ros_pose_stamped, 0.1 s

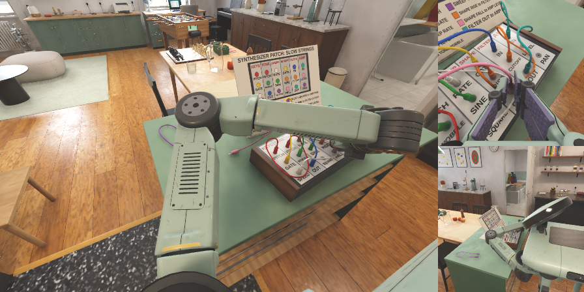R 440 -553 97, 49 -52 -70, -73 -69 0, 10. Base. Head -26 43. Camera 231 -36 470, 66 -32 -68, -44 -90 0
pose: {position: {x: 0.4395, y: -0.5529, z: 0.0970}, orientation: {x: 0.848, y: -0.365, z: 0.353, w: 0.154}}
gripper: {position: 0.0104}
base: {forward: 0.0000, left: 0.0000, turn_left: 0.000}
head: {pan: -0.451, tilt: 0.747}

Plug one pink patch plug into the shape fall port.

pose: {position: {x: 0.4385, y: -0.5517, z: 0.0920}, orientation: {x: 0.849, y: -0.366, z: 0.348, w: 0.153}}
gripper: {position: 0.0000}
